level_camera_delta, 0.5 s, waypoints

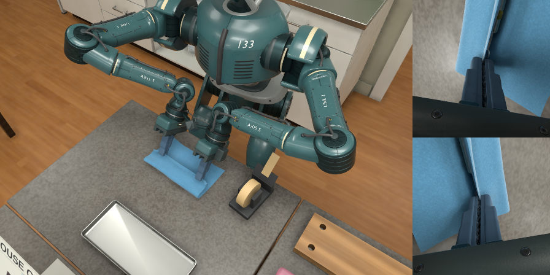R -143 849 626, -34 83 -45, -51 -56 -65, 2. L -27 846 533, -35 83 -44, 52 56 64, 2. Base. Camera 877, -1 78 62, 100 1 0

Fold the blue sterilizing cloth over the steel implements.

R503503505498500501499 L503504504497499502498 B501500500
